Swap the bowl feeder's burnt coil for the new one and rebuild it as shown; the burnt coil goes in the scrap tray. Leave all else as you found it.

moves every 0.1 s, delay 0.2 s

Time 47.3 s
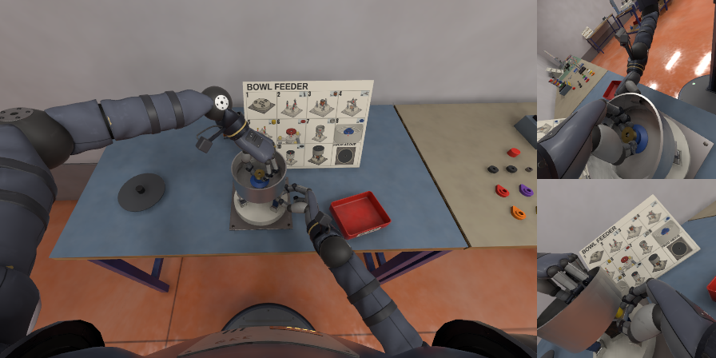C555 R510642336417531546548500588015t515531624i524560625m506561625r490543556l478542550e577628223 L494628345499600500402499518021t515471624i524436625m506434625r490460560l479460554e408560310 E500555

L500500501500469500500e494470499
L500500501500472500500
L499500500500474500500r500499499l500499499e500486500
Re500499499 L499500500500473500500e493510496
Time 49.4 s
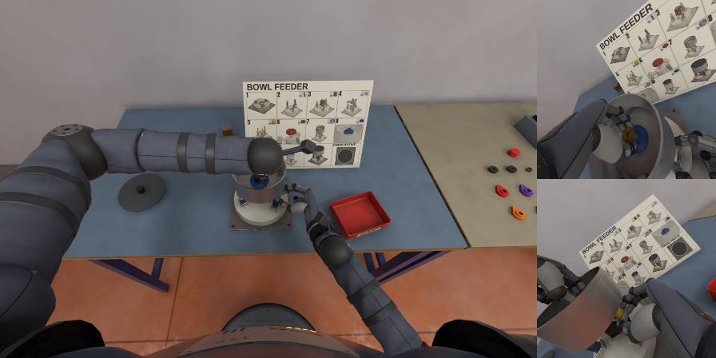C555 R510643336416531546548500588015t515531624i524560625m506561625r490543556l478542550e577628223 L494628345500600500530500405021t515471624i524436625m506434625r490457556l478458550e421571313 E500555

L499500500499539500500t499503500i500496500m500496500e467485491
Rt502512497i498495499m500492497 L499500500500547500500m500497500
L499500500500550500500t499502499m500499500e466481487
L500500499500550499500i500499500r500500501l500501501
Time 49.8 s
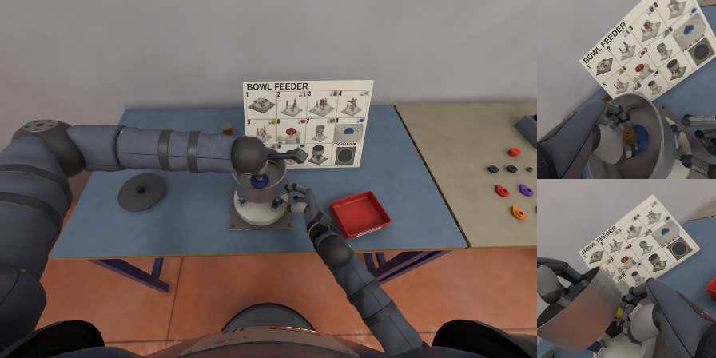C555 R510642336417531546548500588015t515531624i524560625m506561625r490543556l478542550e577628223 L494628345499600500486500401029t516475624i524432625m505431625r490458556l478458550e409565310 E500555

L501499499500544499500t500501500i500499500m501500500r500501502l500501503e485475495
L500499500500538499500m501499500r500501506l501502506
L500499500500535499500r500501505l500500504
L500499501500532499500l500501502
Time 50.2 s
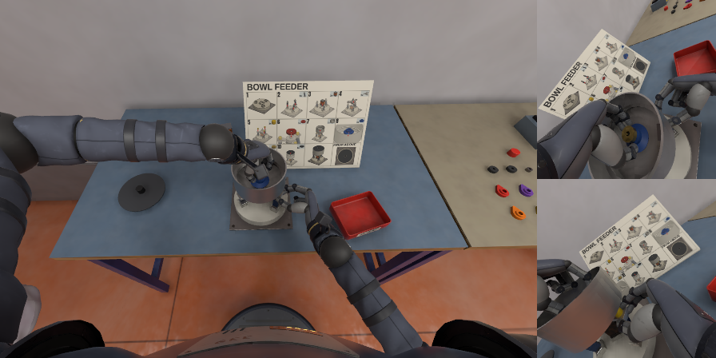C555 R510642336417531546548500588015t515531624i523560625m506561625r490543556l478542550e577628223 L494628345498600500426499432031t515477624i524430625m506430625r490459558l478459552e402555307 E500555

L500499501500529499500r500500502l500500502
L500499501500528499500r500500502e505503503
L501499501500531499500r500500502
L501499501500536499500r500500502l501500502
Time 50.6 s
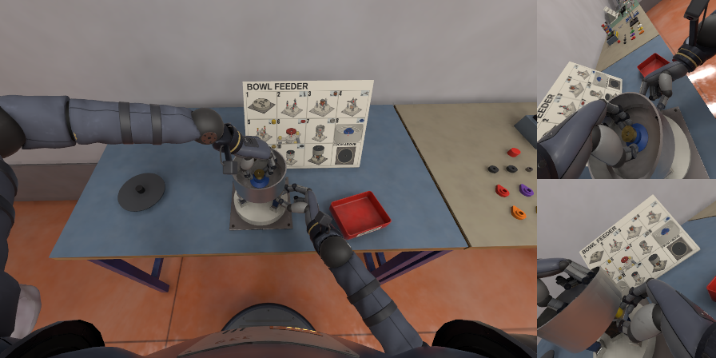C555 R510642336417531546548500588015t515531624i523560625m506561625r490543556l478542550e577629223 L494628345499600500404499472032t515477624i524430625m506430625r490459562l478460556e403552308 E500555

L500500500499540500500r500500502e520521508
L500501500500544500500
L501501500500548500500r500501501l500501501
L501501500500550500500e543506514
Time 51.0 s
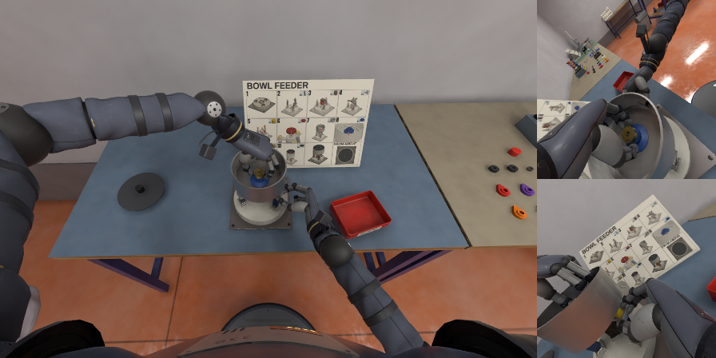C555 R510642336417531546548500588015t515531624i523560625m506561625r490543556l478542550e577628222 L494628345499600500404499527032t515477624i524430625m506429625r490459565l479460559e411561311 E500555

L501499500500550500500
L500500501500550501500
L499500501500548501500e550496509
L499500500501542501500
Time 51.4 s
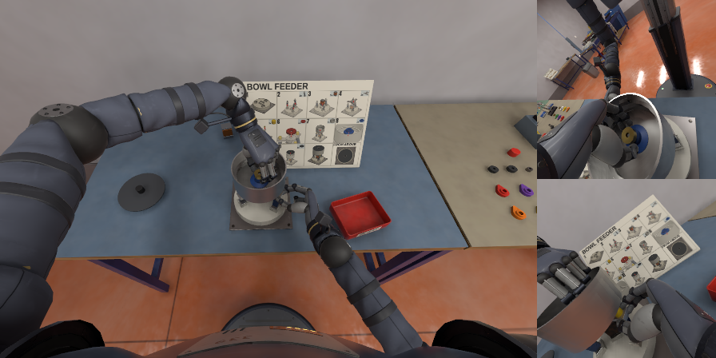C555 R510642336417531546548500588015t515531624i523560625m506561625r490543556l478542550e577628222 L494628345501600500448501585032t515477624i524430625m506429625r490460566l478461559e431564317 E500555

L500500501501534501500
L499501501501520501500
L499500501
hold
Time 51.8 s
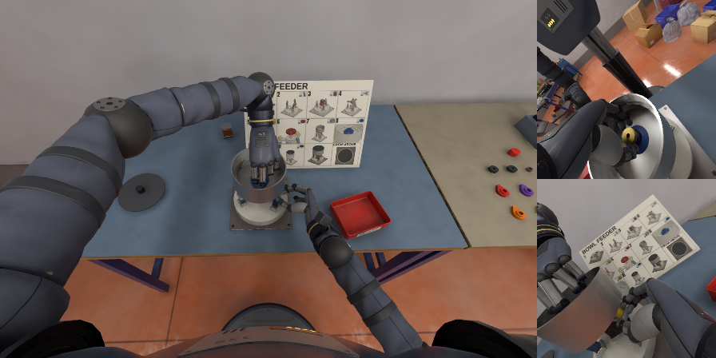C555 R510642336417531546548500588015t515531624i523560625m506561625r490543556l478542550e577628223 L494628345501600500502500600032t515477624i524430625m506429625r490460566l478461559e444562318 E500555

Rt501512497 L500500500500500501500
hold
hold
Lt500497500i499504500m500503500
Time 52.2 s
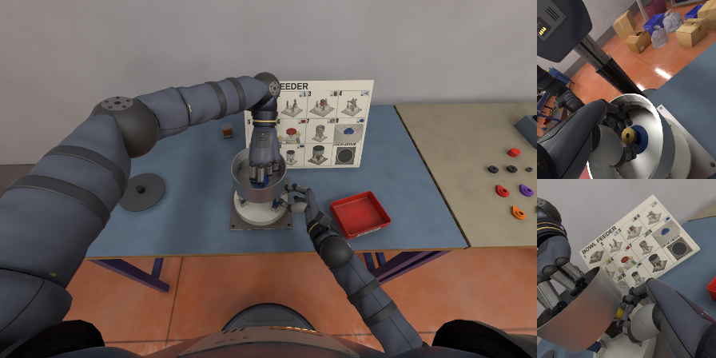C555 R510642336417531546548500588015t515531624i523560625m506561625r490543556l478542550e577628223 L494628345500600500505500600032t515477624i524430625m506429625r490460566l478461559e445562318 E500555

L499500501500498500500t500489500i500512500m500511500
L499500501500489500500t500489500
L500501500500479500500t500501500i500502500m500505501e482499499
L499501500500466500500t501493497i498501498m500501498r500499499l501500499
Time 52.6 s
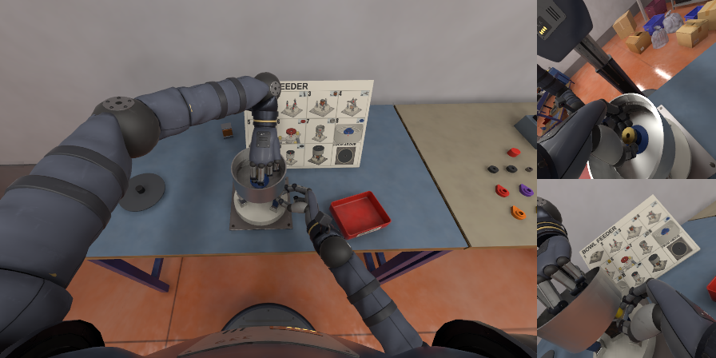C555 R510642336416531546548500588015t515531624i523560625m506561625r490543556l478542550e577628223 L494628345500600500498500600022t515473625i525437626m506435626r490460566l478461559e443562318 E500555

L499501501500455500500t502483494i498504497m499505496r500500497l501499497
L499500501500450499500t503477493i498508497m499508495e448502490
L500499500501449499500t502480494i499509497m499510496r500500497
L500499500501449499500i499511497m500511496r500500497l500500498e450495485
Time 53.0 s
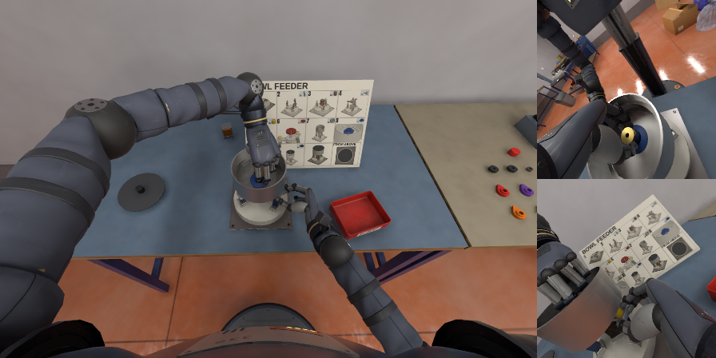C555 R510642336416531546548500588015t515531624i523560625m506561625r490543556l478542550e577628222 L494628345499600500441500580021t515471623i524436625m506434625r490460563l479460557e426563316 E500555

L500499500500450499500l500500498
L500499501500454499500r500500497l500500498e466487487
L500499501500458499500t502481494i498510497r500499497l501499498e476478491
L500499501501463500500e487470496
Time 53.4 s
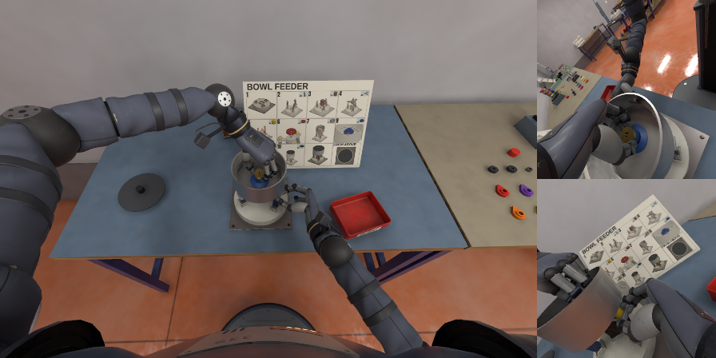C555 R510642336416531546548500588015t515531624i523560625m506561625r490543556l478542550e577628223 L494628345499600500404499527020t515470624i524437625m506434625r490460561l479460555e408560310 E500555

L500499501501469500500r500499498l500499498
L500499501500473499500
L499500501500475499500e501481500
L499500500500474500500r499499498l500499499e496500498
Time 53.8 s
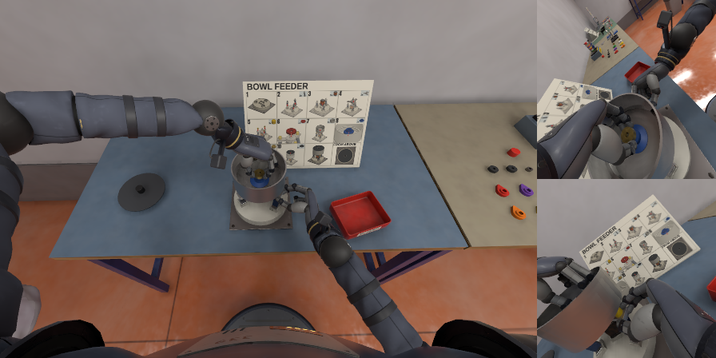C555 R510642336416531546548500588015t515531624i523560625m506561625r490543556l478542550e577628223 L494628345500600500404500471020t516471624i524437625m506434625r490459558l479459552e404548309 E500555

Re501499500 L500500500499471500500e491524495
L500500501500468500500e492539494
L499500501501465500500
L499500501500458500500
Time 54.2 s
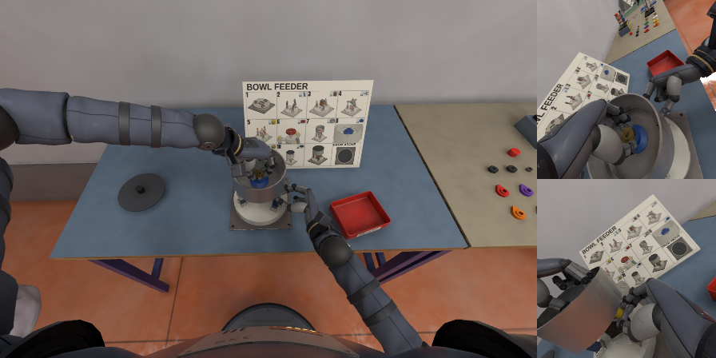C555 R510642336416531546548500588015t515531624i523560625m506561625r490543556l478542550e577628223 L494628344500600499420499439020t515470624i524437625m506434625r490458556l478458551e402555307 E500555

L500500501500452500500
L500500501500449501500
L499500501500451501500e536517513
L499500501500458501500e534509512
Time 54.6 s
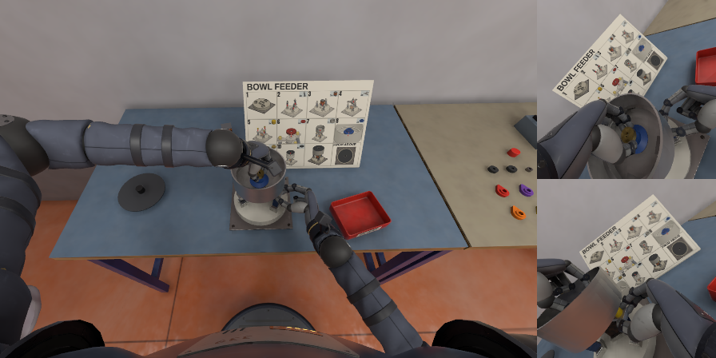C555 R510642336416531546548500588015t515531624i523560625m506561625r490543556l478542550e577628223 L494628345500600499483500401020t516471624i524437625m506434625r490458556l478458551e410566310 E500555

L499500500501468501500e528501510
L499500500500483501500
hold
hold
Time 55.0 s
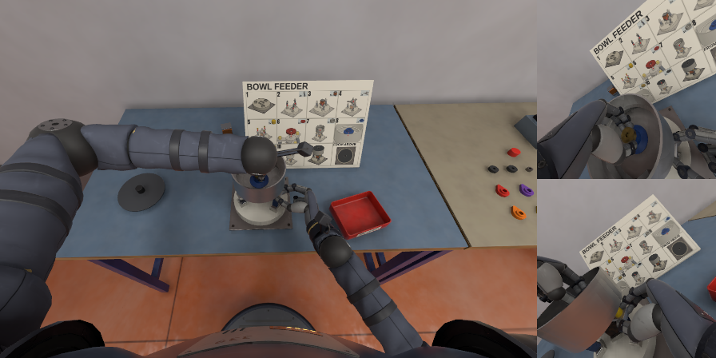C555 R510642336416531546548500588015t515531624i523560625m506561625r490543556l478542550e577628223 L494628345500600500529500404020t516471624i524437625m506434625r490458556l478458551e421568314 E500555

hold
Lt500484495i498507498m499509496r500499500
L499500500500503500500t500494499i499503500m500504499
L498500500500514500500t500501500i500499500m500499500r500501500
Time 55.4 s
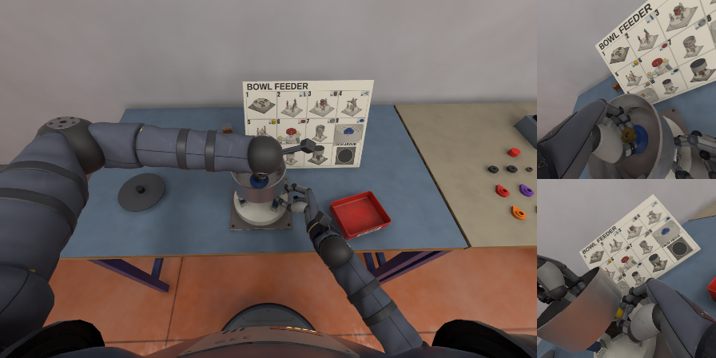C555 R510642336416531546548500588015t515531624i523560625m506561625r490543556l478542550e577628223 L494628345500600500530500405020t516471624i524437625m506434625r490458556l478458551e422568314 E500555

R500501500 L498500500500527500500t500502500i500498500m500498500r500501500
L498500500500539500500t499503500i500497500m500496500e466486490
L499500500500547500500t499503500i500497500m500496500
L500500500500551500500i500497500e466481487
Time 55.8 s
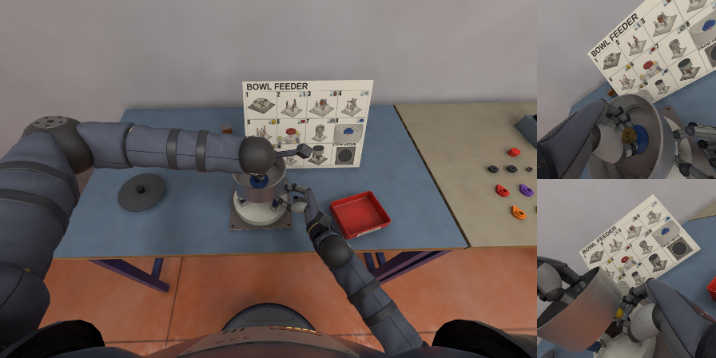C555 R510642336416531546548500588015t515531624i523560625m506561625r490543556l478542550e577628223 L494628345500600500494500400026t517474624i524434625m506432625r490459556l478458551e413565312 E500555

L500500499500550499500r500500501l500500501
L500499499500543499500e484475494
Rt500512496 L500499500500537499500t499501500i500499500r500501504l501502503
L500499501499534499500i500499500l500501503
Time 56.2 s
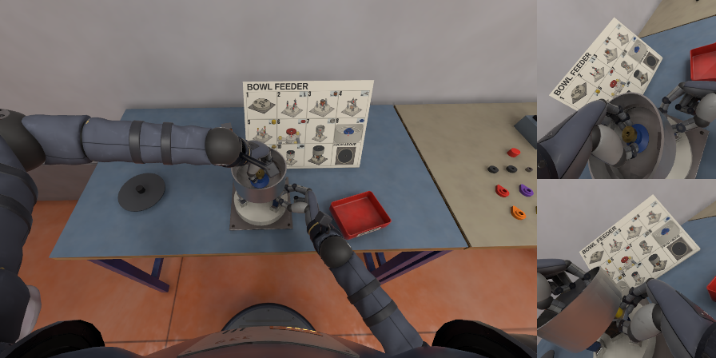C555 R510642336417531546548500588015t515531624i523560625m506561625r490543556l478542550e578628223 L494628345499600500431499427031t516476624i524431625m506430625r490459557l478458552e403556308 E500555

L500499501500531499500i500499500l501502505
L501499501500528499500r500500505
L501499501500527499500
L501499501500530499500r500500504l500500502e500532498
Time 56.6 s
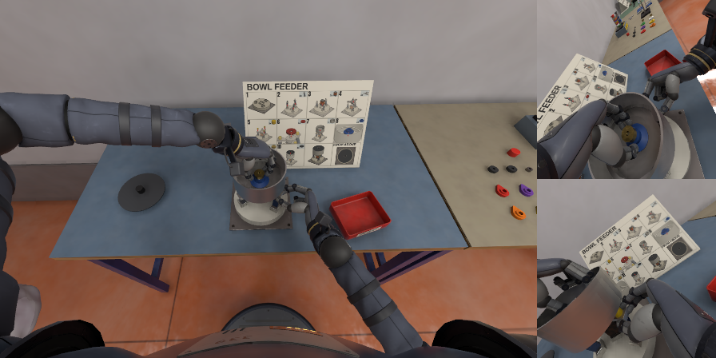C555 R510642336416531546548500588015t515531624i523560625m506561625r490543556l478542550e577628223 L494628345499600500408499462032t515477624i524430625m506430625r490460561l478460556e403550308 E500555

L500500500500537499500l500500502e505545498
L499501500500542500500
L500501500500546500500r500500501
L501500500500549500500
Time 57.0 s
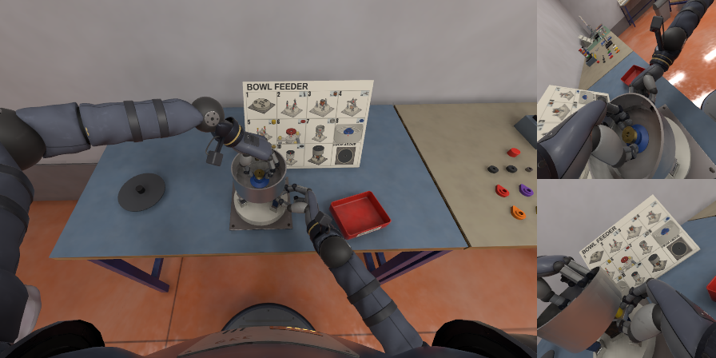C555 R510642336417531546548500588015t515531624i523560625m506561625r490543556l478542550e578628223 L494628345500600500401500510032t515477624i524430625m506430625r490460565l478461559e407564309 E500555

L501500500500550500500
L500500501500550501500e549497515
L500501501500550501500
L500500501501549501500e549489510
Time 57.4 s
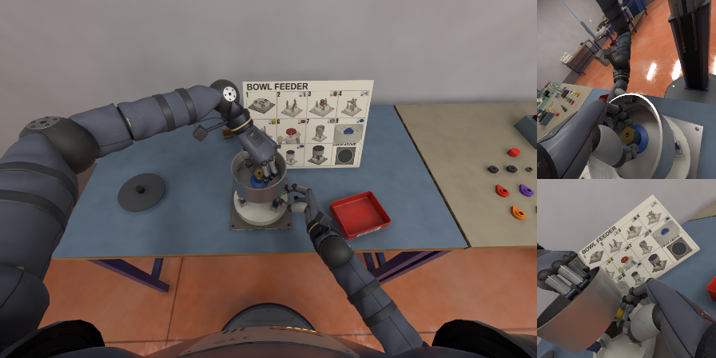C555 R510642336417531546548500588015t515531624i523560625m506561625r490543556l478542550e577628223 L494628344501600500440501580032t515477624i524430625m506430625r490460566l478461559e425567315 E500555

L500500501501542501500
L499499502501534501500
L499501501501520501500
hold
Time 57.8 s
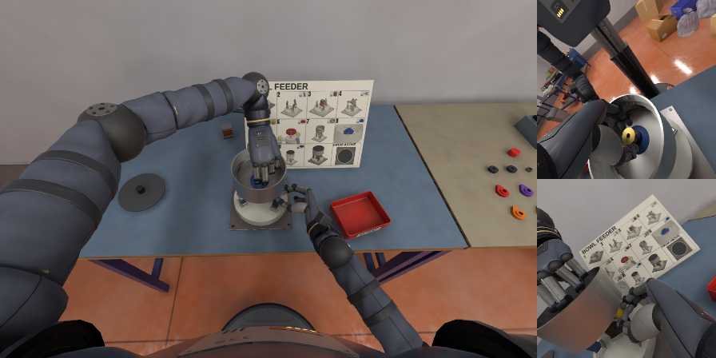C555 R510643336416531546548500588015t515531624i523560625m506561625r490543556l478542550e577628223 L494628345501600499499501600032t515477624i524430625m506430625r490460566l478461559e442564318 E500555

hold
L499500500500500501500
hold
Lt500496500i500504500m500504500
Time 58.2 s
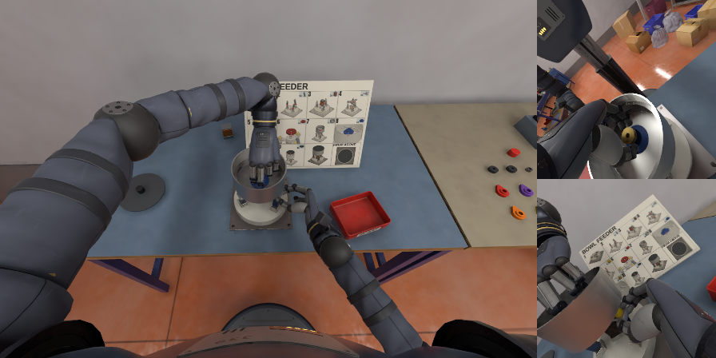C555 R510642336417531546548500588015t515531624i523560625m506561625r490543556l478542550e577628223 L494628345501600500505500600032t515477624i524430625m506430625r490460566l478461559e444564318 E500555

Lt500488500i500512500m500511500
L500500501500497500500i500512500m500511500
L500500500500489500500t500499500i499500500m500499500
L500501500500480500500t501490496i498501498m500501497r500500498l501500499e483501499
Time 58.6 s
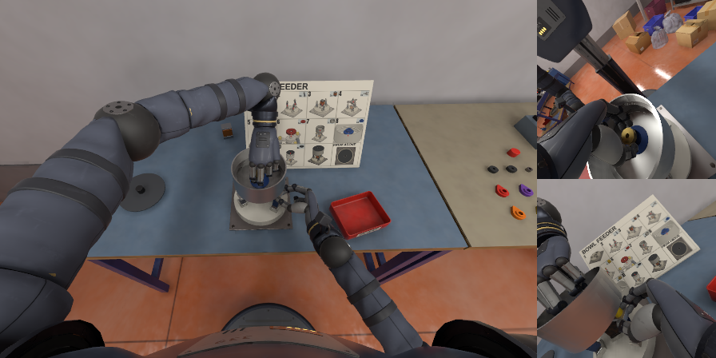C555 R510643336417531546548500588015t515531624i523560625m506561625r490543556l478542550e577628223 L494628345500600500503500600023t515474625i525437626m506435626r490460566l478461559e444564318 E500555

L499501501500467500500t502482494i498505497m499506496r500500497l501500497
L500500500500455500500t502481494e458503495
L500499500500450499500t501488496i499505498m500506498r500500497
L500499500500449499500t501486496i499507498m500508498r500500497l501500498e448500487
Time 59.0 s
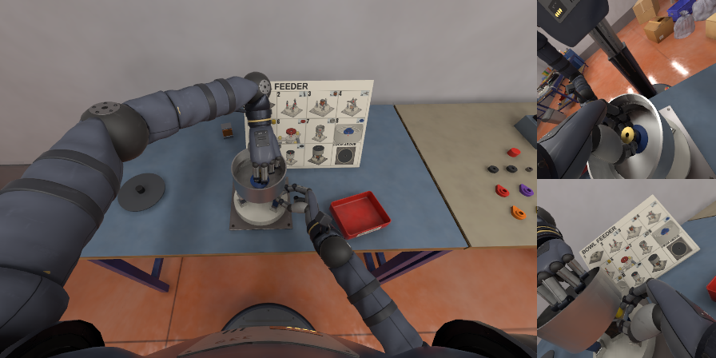C555 R510642336416531546548500588015t515531624i523560625m506561625r490543556l478542550e577628222 L494628345499600500457500590021t515471624i524436625m506434625r490460563l479461557e431565317 E500555

L500499500500449500500l500500498
L500499501500450500500t501484496i499508498m500509497r500500497l500500498
L500500501501454499500t501482494i499509497m500510496l500500498e464488486
L499500501501457499500t502479493i498510497m499511496r500499497l500499498e473478490
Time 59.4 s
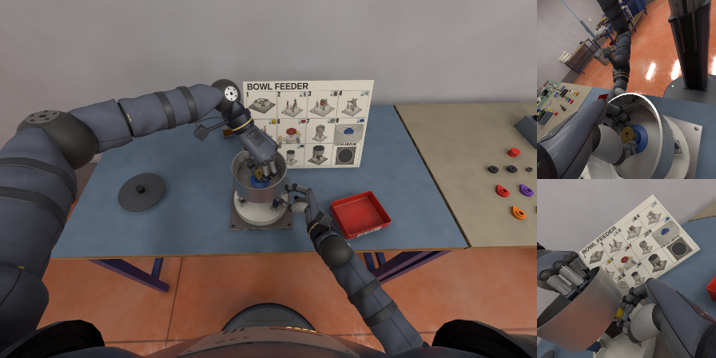C555 R510642336417531546548500588015t515531624i523560625m506561625r490543556l478542550e578628223 L494628345499600500410499544021t515471624i524436625m506434625r490460561l479461555e411564311 E500555

L500500501500461500500m499511496l500499498
Rt501511497 L500500501500466500500r500499498l500499498e492475498
L499500501500470500500t501480494r500499498
L499500501500471500500t500487496i499507498m500508497l500499499e495498497
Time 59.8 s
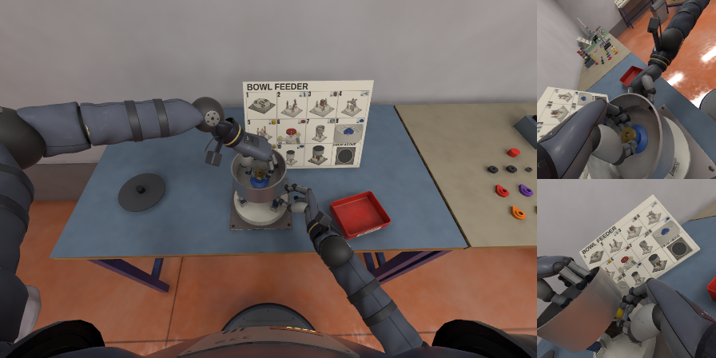C555 R510642336417531546548500588015t515531624i523560625m506561625r490543556l478542550e577628223 L494628345499600500401499484020t515471624i524436625m506435625r490459558l478460553e403554308 E500555

L499500501500469500500t500486496r499499499l500499499e492519494
L499500501500466500500t500487496r499498499
L499500501500463500500t501486496m500509497
L500500501500457500500t501483495i499508498m500510496
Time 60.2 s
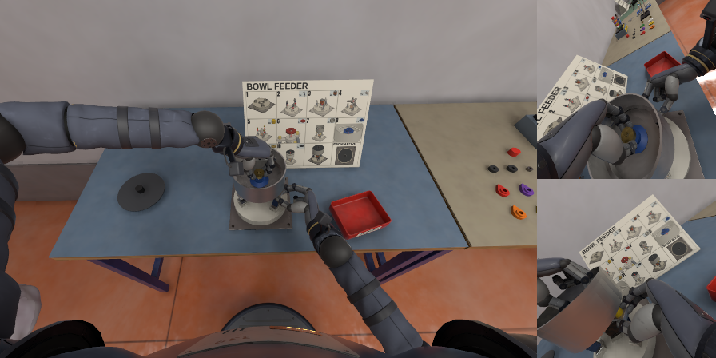C555 R510642336416531546548500588015t515531624i523560625m506561625r490543556l478542550e578628223 L494628344500600500423500437021t515471624i524436625m506434625r490458556l478458551e401558306 E500555

L500500502500451500500t501486496i499507498m500509497
L499500501501449500500
L499500501501451501500t501483495i498508498m499510497e537517513
L499500501500457501500t501481494i498509497m499511496
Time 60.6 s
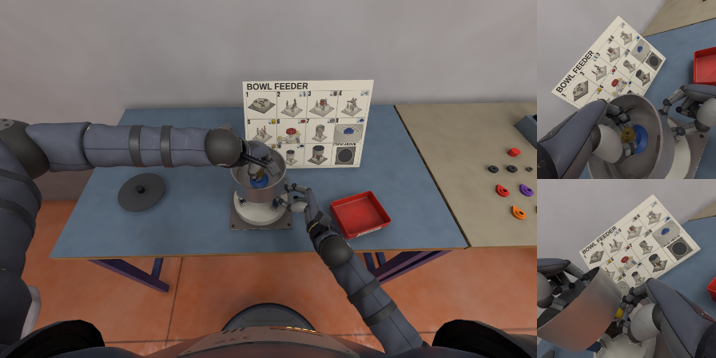C555 R510642336416531546548500588015t515531624i523560625m506561625r490543556l478542550e577628223 L494627345501600500481500402021t515471624i524436625m507434625r490457556l478458551e409568309 E500555

L499500500500467501500t500486496i499506498m499508497
L499500500500482501500e517503505
hold
L498500500t500485496
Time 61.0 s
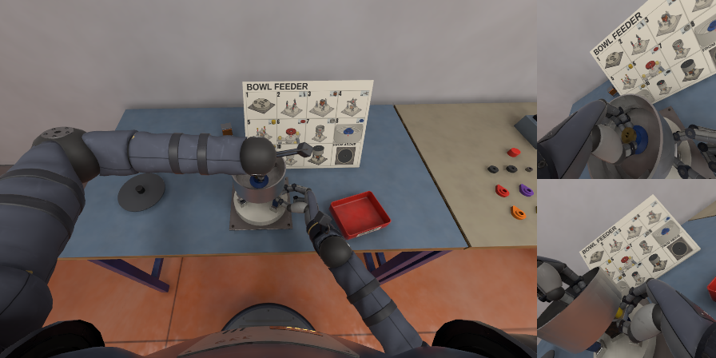C555 R510642336416530546548500588015t515531624i523560625m506561625r490543556l478542550e577628223 L494628345500600500529500404021t515471624i524437625m506435625r490457556l478458551e421572313 E500555

Lt501482494i499507498m500509496
Lt501483495
Lt500493498i499503499m500504498
L499500500500501500500t500501500i500499500m500499500
L499500500500511500500t500502500i500498500m500498500
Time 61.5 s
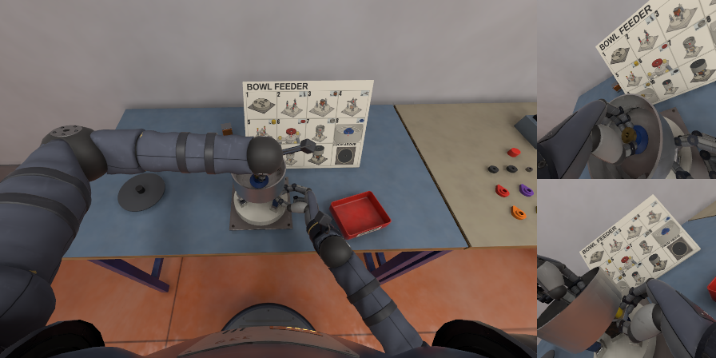C555 R510642336416531546548500588015t515531624i523560625m506561625r490543556l478542550e577628223 L494628345500600500530500405021t516472624i524436625m506434625r490457556l478458551e421572313 E500555

L499500500499525500500t500503500i500497500m500497500
L499500500499538500500t499503500i500496500m500496500
L499500500500546500500t499503500e463484488
L499500500500550500500
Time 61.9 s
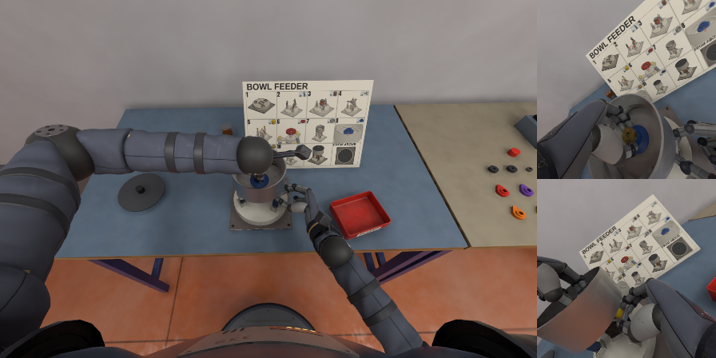C555 R510642336416531546548500588015t515531624i523560625m506561625r490543556l478542550e577628223 L494628345499600500489500401029t516476624i524432625m506431625r490457556l478458551e413569311 E500555

L500500499500551499500i500498500r500501502l500501501e472479489
L500500499500545499500r500502506l501502505e482475494
L500499500500538499500r500502505l501502504
L500499500499535499500i499499500r501502504l501501506
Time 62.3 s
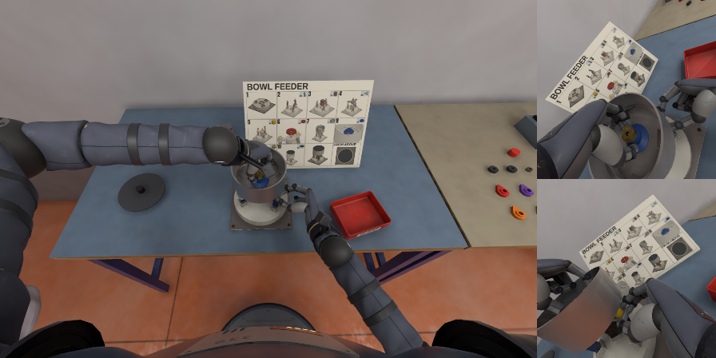C555 R510642336417531546548500588015t515531624i523560625m506561625r490543556l478542550e578628223 L494628345498600500428499430032t515477624i524430625m506430625r490459559l478460554e402560307 E500555

L500499501500533499500r501502504
L501499501500531498500l500500504
L501499501500530499500r500500502l500500502e505500503
L500499501500533499500r499499501
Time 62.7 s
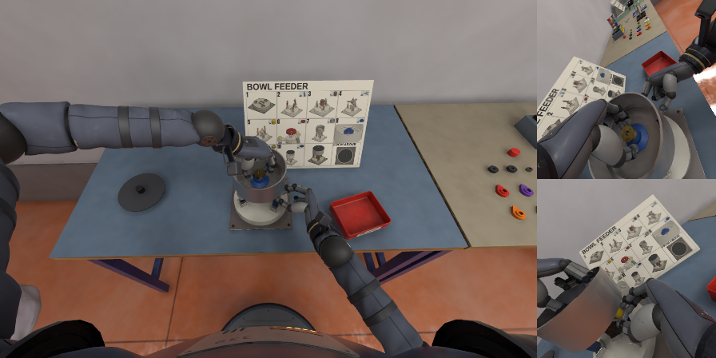C555 R510642336417531546548500588015t515531624i523560625m506561625r490543556l478542550e577628223 L494628345499600500406499466033t515477624i523429625m506430625r491461564l479461558e402554307 E500555

L500499501500537499500r499499501
L500501500500540500500r500499502e518518507
L501500500500544500500
L501500500500548500500r500500501
